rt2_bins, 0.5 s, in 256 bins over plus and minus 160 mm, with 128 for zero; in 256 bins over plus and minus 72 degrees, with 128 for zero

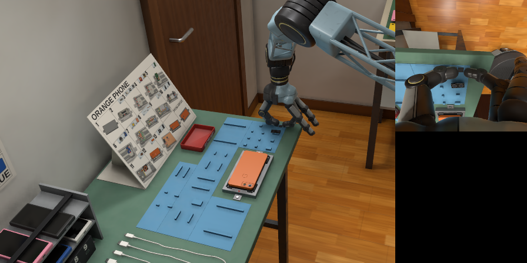R 647 -493 5, -3 7 -100, -100 4 3, 10, tips 0 -18 158, 30 118 162, 0 16 160, -30 117 164. Camera 310 883 1034, 36 -73 -59, -93 -36 -12

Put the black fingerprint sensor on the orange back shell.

0 128 128 136 128 128 128 235 128 128 128 128 130 126 128 128 128 128 129 128
